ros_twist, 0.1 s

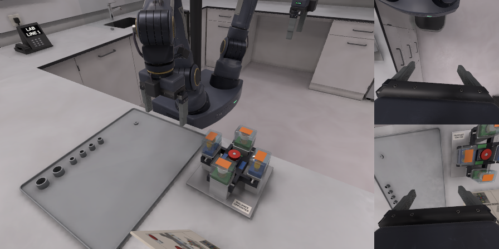R 227 -482 1128, 0 0 -100, 100 8 0, 110. L 355 125 1226, 0 0 -100, 0 100 0, 110. Base. Camera 584 -817 1471, -50 60 -62, 78 63 -2

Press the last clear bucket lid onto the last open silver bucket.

finished: true
